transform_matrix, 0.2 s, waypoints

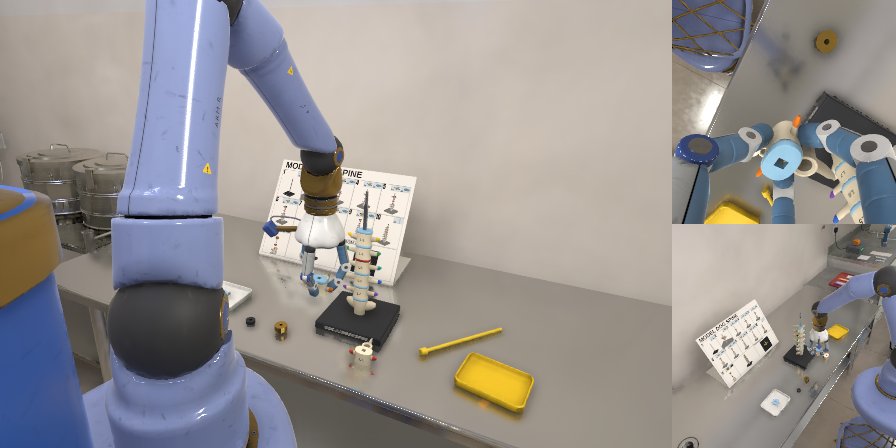R 415 -101 142, 0 0 -100, 95 -32 0, 23, tips 0 -18 147, 17 10 146, -18 10 147. Base. Camera -270 -190 525, 93 8 -35, 10 -99 4
matrix: 0.318 0.948 -0.004 0.415 0.948 -0.318 0.001 -0.101 0.000 -0.005 -1.000 0.142; gripper: 0.023; thumb: 0.000 -0.018 0.147; index: 0.017 0.010 0.146; middle: -0.018 0.010 0.147
base: 0.000 0.000 0.000

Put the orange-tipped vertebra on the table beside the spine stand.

matrix: 0.317 0.948 -0.001 0.413 0.948 -0.317 0.001 -0.101 0.001 -0.001 -1.000 0.111; gripper: 0.008; thumb: -0.001 -0.006 0.142; index: 0.005 0.003 0.140; middle: -0.004 0.000 0.139
